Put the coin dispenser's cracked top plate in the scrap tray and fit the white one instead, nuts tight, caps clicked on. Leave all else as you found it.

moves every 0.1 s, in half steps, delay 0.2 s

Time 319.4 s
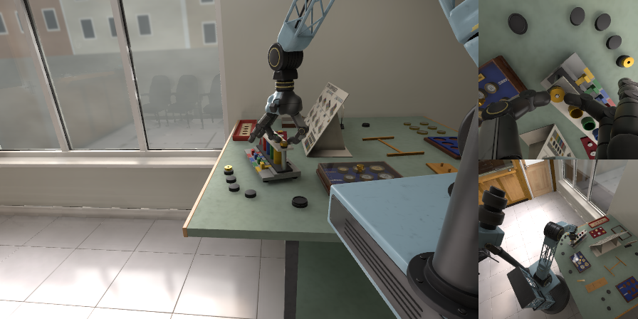C522 R535576471499600500417499556021t500475658i530612667m500520660r470612668e574426398

Rt500502499i500501500m500496499r500500501
R500502500500498500500t500499500i500502499m500501500
R502502501500496500500
R503502499500490500500t500498500
R501502498500458500500t500498500i500501499m500502500
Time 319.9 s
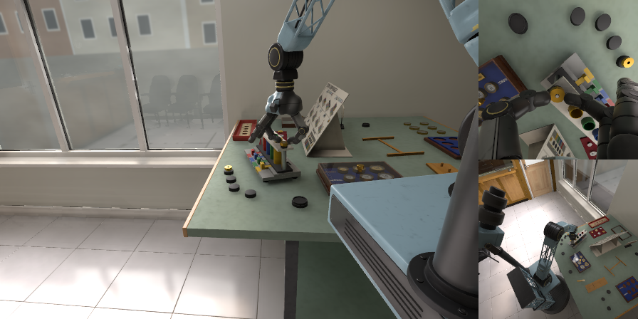C522 R535576471499600500416499554022t500475658i530611668m500520660r470612667e574426398

R501500498500424500500t500496500i500500499m500504500
R501500498500410500500t500497500i500500499m500504500
R501500498500406500500t500498500i500500499
R498500499500406500500i500512492r500505497
R500500500500408500500t500501500r500509493e526504512
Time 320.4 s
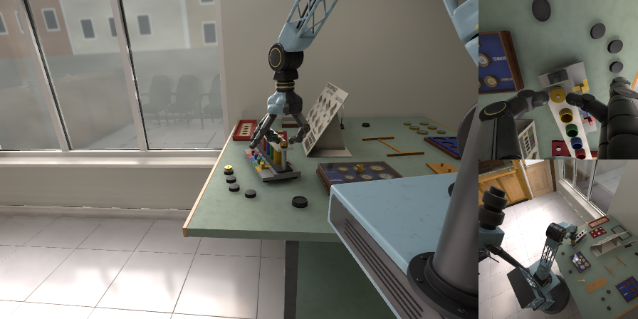C522 R535577471499600500400499500029t500472658i530604673m500524660r470612667e581426401

R500498500500408500500i500513491r500510492
R499498497500408500500i500514489r500507494
R503500499500408500500r500505496
R502500501500416500500
R500500500500448500500i500504496
